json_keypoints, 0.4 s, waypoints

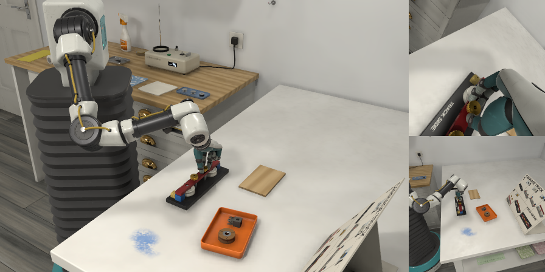R 417 -336 63, 0 0 -100, 43 90 0, 17, tips 15 30 124, 25 61 126, 5 62 125, -10 41 57, -22 41 52. Base. Camera 364 -1542 825, 4 88 -47, 100 -4 1
{"arm": {"points": [417.4, -336.5, 182.6, 409.3, -352.8, 62.6, 425.3, -319.5, 62.6], "thumb": [14.8, 29.7, 123.7], "index": [24.9, 61.4, 125.7], "middle": [5.5, 61.7, 125.2], "ring": [-9.7, 41.2, 57.2], "little": [-21.8, 41.2, 51.9]}, "base": [0.0, 0.0, 0.000]}

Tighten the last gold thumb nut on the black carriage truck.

{"arm": {"points": [416.9, -337.1, 182.2, 409.5, -344.9, 62.2, 425.0, -329.1, 62.3], "thumb": [17.4, 48.7, 117.4], "index": [22.1, 48.9, 121.6], "middle": [5.5, 53.0, 121.6], "ring": [-10.2, 42.0, 56.4], "little": [-21.3, 40.7, 52.1]}, "base": [0.0, -0.1, 0.000]}
